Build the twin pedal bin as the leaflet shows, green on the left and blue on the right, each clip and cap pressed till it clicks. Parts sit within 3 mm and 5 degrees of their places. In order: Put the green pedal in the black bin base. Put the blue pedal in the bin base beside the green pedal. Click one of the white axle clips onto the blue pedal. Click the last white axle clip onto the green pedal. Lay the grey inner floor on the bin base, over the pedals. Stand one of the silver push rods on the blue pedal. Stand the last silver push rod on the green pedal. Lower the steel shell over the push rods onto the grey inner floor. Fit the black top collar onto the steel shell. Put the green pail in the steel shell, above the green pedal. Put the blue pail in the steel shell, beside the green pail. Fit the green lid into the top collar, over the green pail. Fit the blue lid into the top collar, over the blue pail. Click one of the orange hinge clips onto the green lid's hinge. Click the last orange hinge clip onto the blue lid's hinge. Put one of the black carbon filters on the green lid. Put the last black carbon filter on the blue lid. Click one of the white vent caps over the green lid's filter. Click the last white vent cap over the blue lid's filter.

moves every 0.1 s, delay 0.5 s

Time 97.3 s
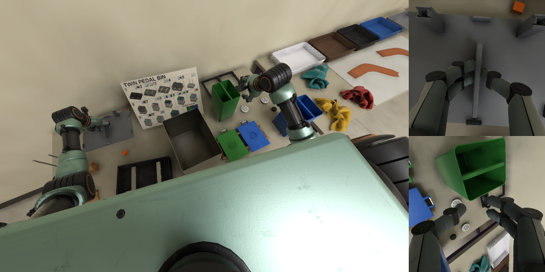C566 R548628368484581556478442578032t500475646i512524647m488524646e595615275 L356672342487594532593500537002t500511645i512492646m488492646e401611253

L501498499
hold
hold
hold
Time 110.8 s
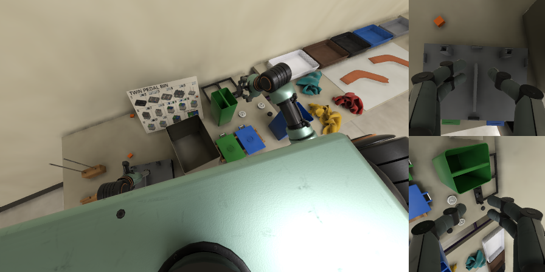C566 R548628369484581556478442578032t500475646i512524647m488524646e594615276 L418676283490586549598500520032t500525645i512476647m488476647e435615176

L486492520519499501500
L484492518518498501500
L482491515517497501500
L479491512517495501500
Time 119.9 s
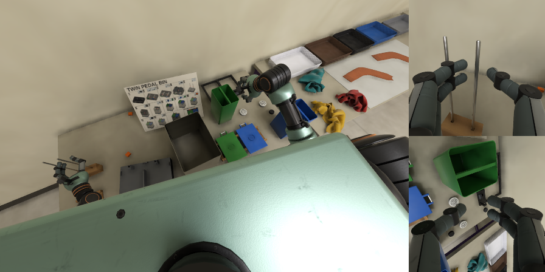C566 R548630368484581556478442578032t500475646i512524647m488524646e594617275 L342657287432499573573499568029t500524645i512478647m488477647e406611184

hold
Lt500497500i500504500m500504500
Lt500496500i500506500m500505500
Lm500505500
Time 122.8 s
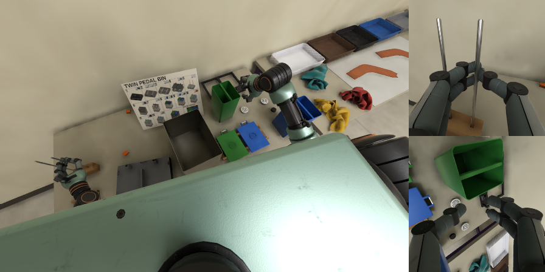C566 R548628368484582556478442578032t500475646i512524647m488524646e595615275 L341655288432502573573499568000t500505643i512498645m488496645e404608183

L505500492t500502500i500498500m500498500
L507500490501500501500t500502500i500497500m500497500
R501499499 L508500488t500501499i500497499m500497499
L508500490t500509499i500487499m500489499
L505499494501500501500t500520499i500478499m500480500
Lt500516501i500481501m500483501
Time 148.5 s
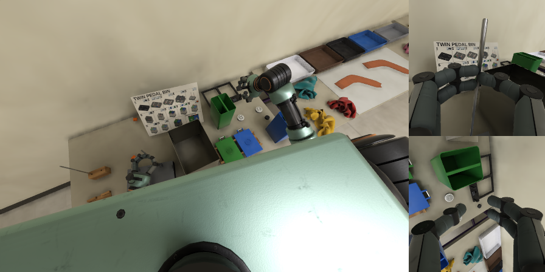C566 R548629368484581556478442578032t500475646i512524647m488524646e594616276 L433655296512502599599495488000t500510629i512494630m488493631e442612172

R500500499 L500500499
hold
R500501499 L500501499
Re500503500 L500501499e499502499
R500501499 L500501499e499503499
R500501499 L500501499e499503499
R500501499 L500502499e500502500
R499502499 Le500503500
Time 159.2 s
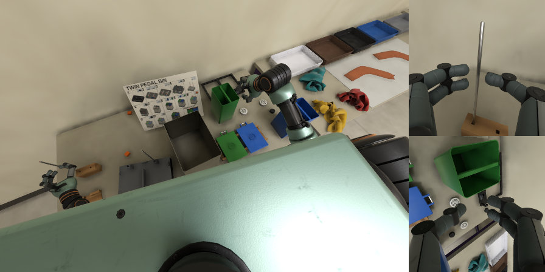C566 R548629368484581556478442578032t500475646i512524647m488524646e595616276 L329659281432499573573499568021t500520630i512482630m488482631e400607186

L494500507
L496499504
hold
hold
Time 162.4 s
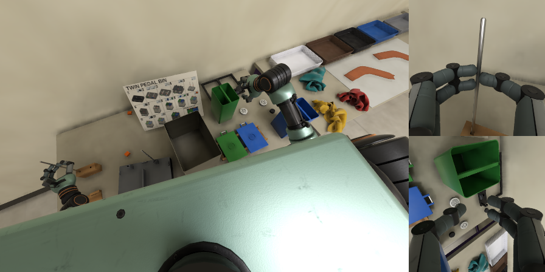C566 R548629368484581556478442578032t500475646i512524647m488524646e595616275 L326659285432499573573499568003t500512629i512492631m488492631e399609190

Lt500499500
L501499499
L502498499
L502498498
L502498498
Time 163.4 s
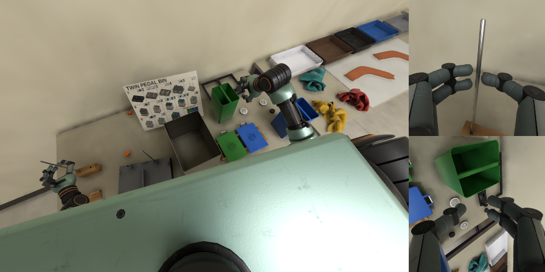C566 R548629368484581556478442578032t500475646i512524647m488524646e595616275 L326659285432500573573499568011t500514629i512487631m488487631e399609189

Lt500495500i500505500m500505500
Lt500496500i500505500m500506500
Li500505500m500503499
Lt500500499i500501499m500502498
Lt500498497i500501498m500502497
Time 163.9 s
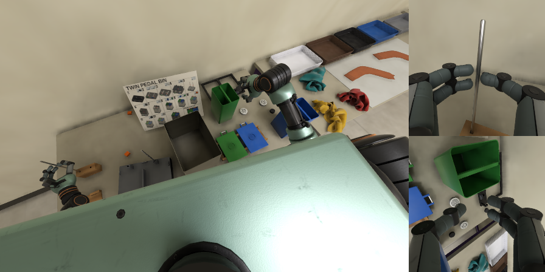C566 R548629368484581556478442578032t500475646i512524647m488524646e595616275 L326659285432499573573499568004t500511629i512490631m488490631e399609189

Lm500502498
Lt500496498i500503499m500503499
Li500503499
hold
hold
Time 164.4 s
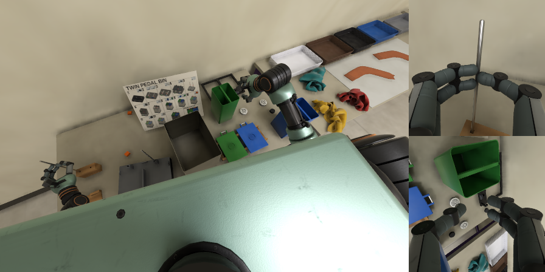C566 R548629368484581556478442578032t500475646i512524647m488524646e595616276 L326659285432499573573499568000t500509630i512493631m488492631e399609189

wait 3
R501498499 L501498499
R501497499
R501496499 L500496499
R500496499e499497499 L500495499e500497501
R501496499e498496499 L501495499e501496502
R501496499e499495499 L501495499e501496502
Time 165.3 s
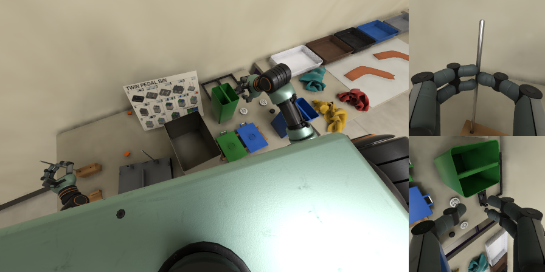C566 R548629368484581556478442578032t500475646i512524647m488524646e595616276 L326659285432500573573499568000t500509629i512493631m488492631e399609189

R501496499e500496500 L501495499e500497501
R501495499e500496500 L501494500e500496500
R501495499e499496500 L501494499e500496500
R501494499e499495500 L500494499e500495500
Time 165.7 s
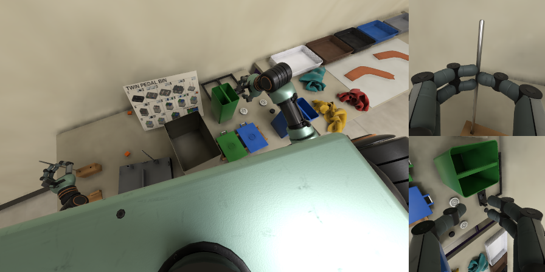C566 R548628368484581556478442578032t500475646i512524647m488524646e595615276 L326659284432500573573499568000t500509630i512493631m488492631e399608189

R500494499e499495500 L500494499e500495501
R501494499e499495500 L501494499e500495501
R501494499e500495500 L501494499e500495500
R501494499e500495500 L501493499e500495500
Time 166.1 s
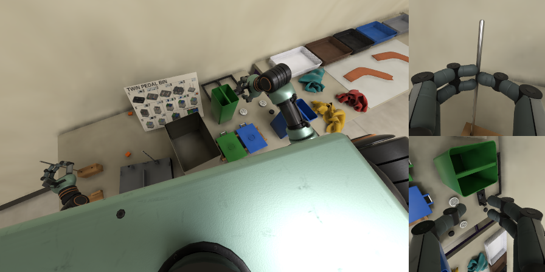C566 R548629368484581556478442578032t500475646i512524647m488524646e595616276 L327659285432499573573499568000t500509630i512493631m488492631e399609189

R501494499e500495500 L501493500e500495500
R501494499e499495500 L501494499e500495500
R501494499e499495500 L501494499e500495501
R500494499e499495500 L501494499e500495500
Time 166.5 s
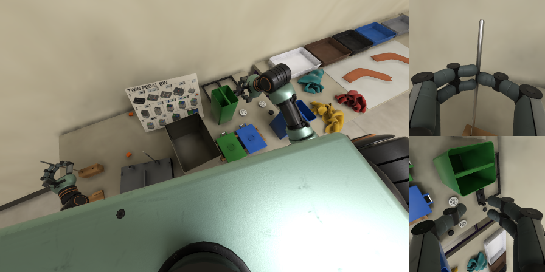C566 R548629368484581556478442578032t500475646i512524647m488524646e595615276 L327659284432500573573499568000t500509630i512493631m488492631e399609189

R501495499e500496500 L500494499e500496500
R501496499e500497500 L500495499e500497500
R501496499e500497500 L501495499e500497500
R501496499e499497500 L501496499e500497500
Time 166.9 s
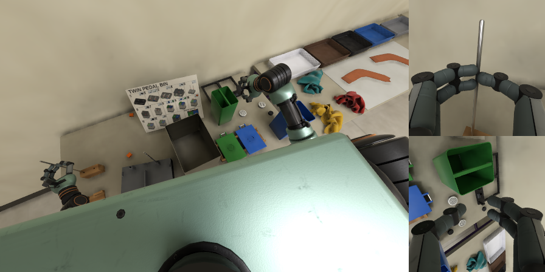C566 R548629368484581556478442578032t500475646i512524647m488524646e595615276 L327659285432500573573499568000t500509630i512493631m488492631e399609189

R501496499 L501497499
L501497500
hold
hold
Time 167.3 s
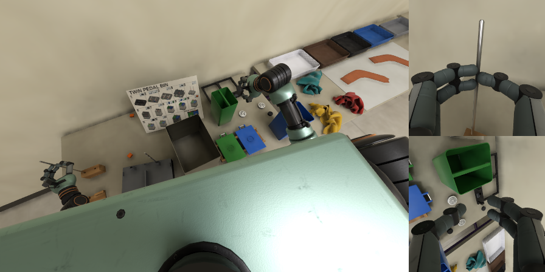C566 R548629368484581556478442578032t500475646i512524647m488524646e595615276 L326659284432499573573499568000t500509630i512493631m488492631e399609189

hold
hold
R501496499e499497500 L500496499e500497501
R501490499e499490500 L500489499e500490501
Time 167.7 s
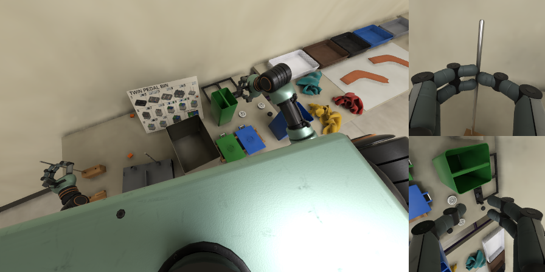C566 R548629368484581556478442578032t500475646i512524647m488524646e595615276 L327659284432500573573499568000t500509630i512493631m488492631e399609189

R501481499e499483500 L501481499t500496497i500504498m500502500e500482500
R501476499e500478501 L501475499e499477499
R501474499e500477502 L501474499e499476498
R501477499e499479501 L501476499e499478500
R500483499e498481498 L501483499e502483503
hold
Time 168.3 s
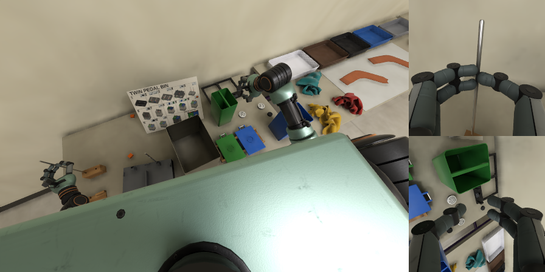C566 R548628368484581556478442578032t500475646i512524647m488524646e595615276 L326659285432500573573499568000t500509630i512493631m488492631e399609189

hold
R501500499 L500499499
hold
L501498499
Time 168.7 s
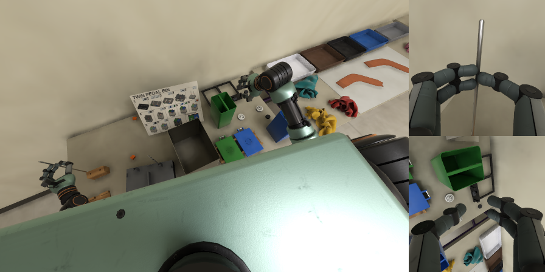C566 R548628369484581556478442578032t500475646i512524647m488524646e595614276 L327658284432500573573499568000t500509630i512493631m488492631e399607189

L502498499
L506495499500501500500
L512491499500503500500
L520485499500505500500
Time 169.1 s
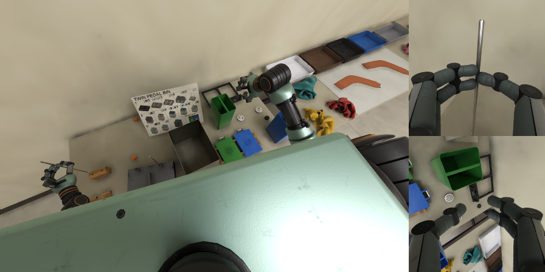C566 R548629368484581556478442578032t500475646i512524647m488524646e595616276 L326659285432499573573499568000t500509630i512493631m488492631e399609189

L527481500500506500500
L533482500500507500500
L536487501500508501500
L539492501500508501500
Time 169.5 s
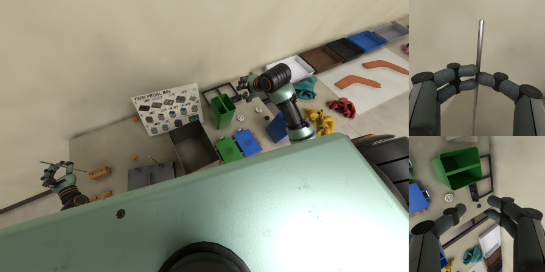C566 R548629368484581556478442578032t500475646i512524647m488524646e595616275 L328658284432500574574499568000t500509630i512493631m488492631e399607187

L539496501500508500500
L540498501501508500500
L540499501501509500500
L539499501500509500500
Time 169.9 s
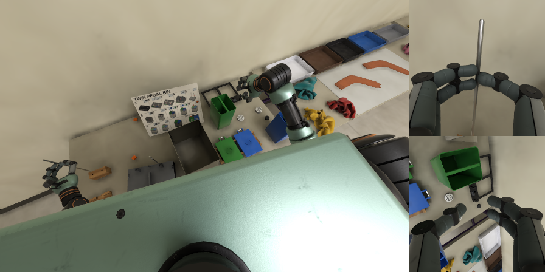C566 R548629368484581556478442578032t500475646i512524647m488524646e595616276 L338652285438500579579499562000t500509630i512493631m488492631e398602181

L539498501500509500500
L539498501500508500500
L539498501500508500500
L539498502500508500500
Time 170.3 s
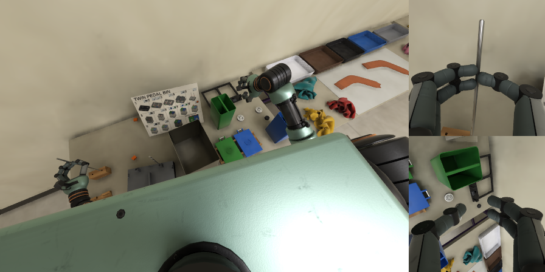C566 R548629369484581556478442578032t500475646i512524647m488524646e595616276 L354651286447500585585500553000t500509630i512493631m488492631e401601176

L539499502500509500500
L538501502500509500500
L537502502500509500500
L532504501500507500500
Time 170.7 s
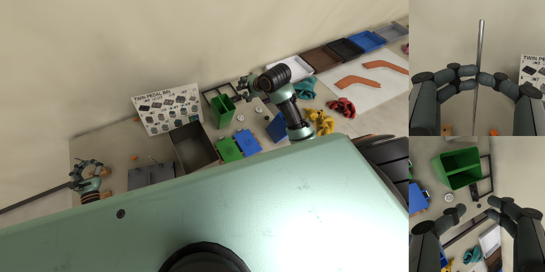C566 R548629369484581556478442578032t500475646i512524647m488524646e595616276 L372651287458500591591499542000t500509630i512493631m488492631e410603171

L526504500500506500500
L518504500500505500500
L512502501
hold
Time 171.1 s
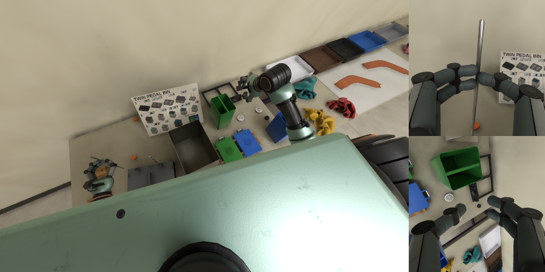C566 R548629369484581556478442578032t500475646i512524647m488524646e594616276 L386651288468500595595499532000t500509630i512493631m488492631e417604169

hold
L500499499500501500500
hold
hold
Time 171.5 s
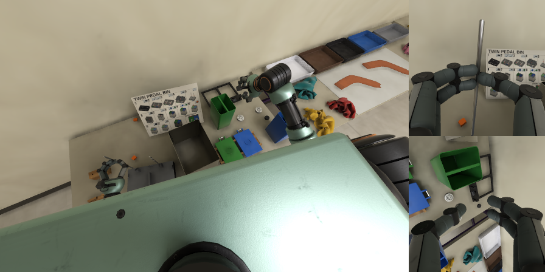C566 R548629369484581556478442578032t500475646i512524647m488524646e594616276 L398652289476500597597500524000t500509630i512493631m488492631e424606168

L500500499
L499502498500500499500
L499503498
L498504498499500499500
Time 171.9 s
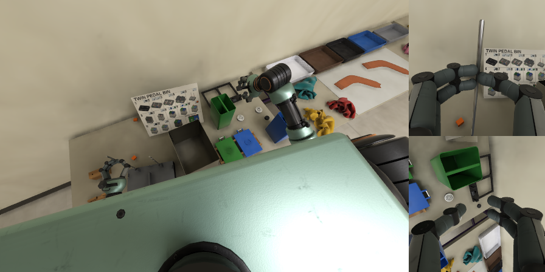C566 R548629369484581556478442578032t500475646i512524647m488524646e594616276 L399653289477500597597500523000t500509630i512493631m488492631e425607168

L499503498499500499500
L499502498499500499500
hold
hold
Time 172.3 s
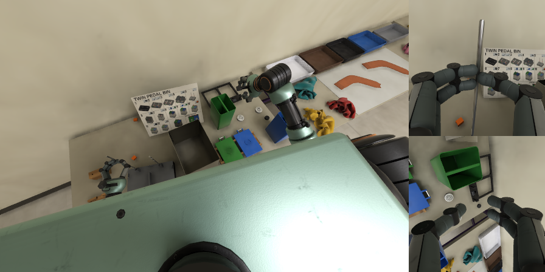C566 R548629369484581556478442578032t500475646i512524647m488524646e594616276 L399653289477500597597499523000t500509630i512493631m488492631e425607168

hold
hold
hold
hold
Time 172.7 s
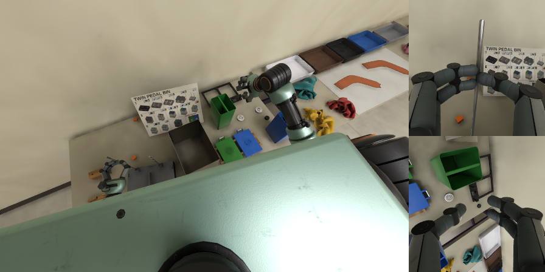C566 R548629369484581556478442578032t500475646i512524647m488524646e595616276 L398655289477502597597498523000t500509630i512493631m488492631e425607168

R500500499 L500500499
hold
R500501499 L501501499
R500501499
R501501499e501503500 L500501499e500503500
R501501499e501503501 L500501500e499504499
R500501499e501503501 L500502500e500504500
R500501499e500503500 L500501499e500503500
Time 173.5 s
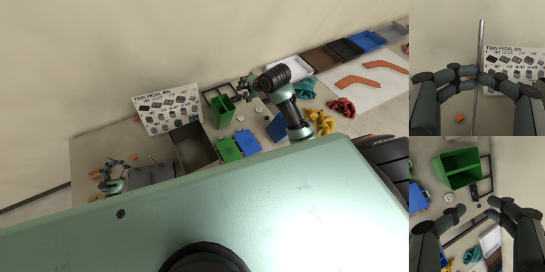C566 R548629369484581556478442578032t500475646i512524647m488524646e594616276 L399655288478502597597498523000t500509630i512493631m488492631e425607169

R500502499e500503500 L500502499e500503500
R500503499e500503500 L500502499e500503500
R500503499e500503500 L500503499e501503500
R500503499e500504500 L500503499e501504500
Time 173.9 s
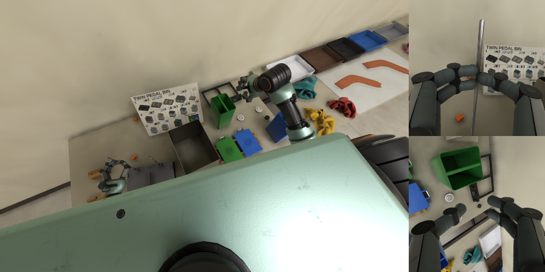C566 R548629369484581556478442578032t500475646i512524647m488524646e595616276 L399655289477502597597498523000t500509630i512493631m488492631e425607169

R500503499e500504500 L500503499e501504500
R500503499e500504500 L500503499e500504500
R500503499e500504500 L500503499e500504500
R500503499e501505500 L500503499e500505500
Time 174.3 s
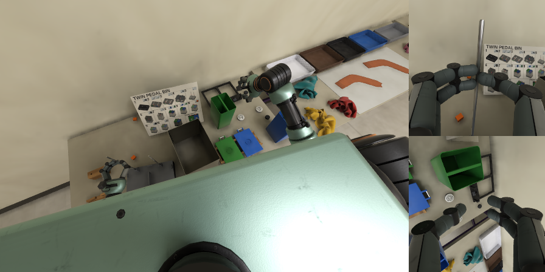C566 R548629369484581556478442578032t500475646i512524647m488524646e595615276 L398655289477502597597498523000t500509630i512493631m488492631e425607169

R501503499e501505500 L501503499e501505500
R501504499e501505500 L501504499e501505500
R500504499e500505500 L500504499e501505500
R500504499e500505500 L500504499e500505500
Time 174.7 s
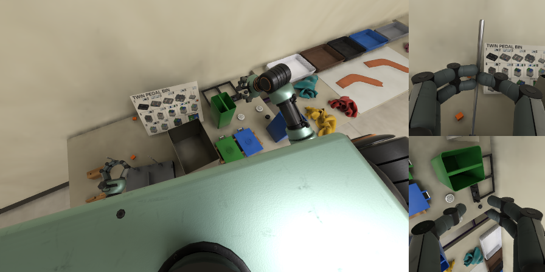C566 R548629369484581556478442578032t500475646i512524647m488524646e594615276 L398655289477502597597498523000t500509630i512493631m488492631e425607169

R500504499e500505500 L500505499e500505500
R500504499e500505500 L500505499e500506500
R500504499e500505500 L500504499e500506500
R500505499e500506500 L500504499e500506500
